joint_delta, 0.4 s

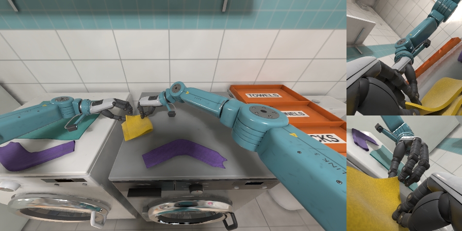R joints 97 -2 -90 42 -44 42 118, 637 146 30, 6 40 -91, 15 90 41, 0, tips 12 47 122, 21 47 124, 2 47 124. L joints 94 55 -93 74 -7 55 83, 604 208 61, 17 -65 -74, -19 72 -67, 26, tips 15 -26 124, 21 -67 125, 4 -67 125. Torso joints 184. Base. Head 0 40. Camera 208 0 396, 76 0 -65, 0 -100 0

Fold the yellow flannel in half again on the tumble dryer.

R503502499503500500503500t506526486i497480489m503491495 L499503500506500496500491t500495500i500505500m500505500 B500500500 E501500
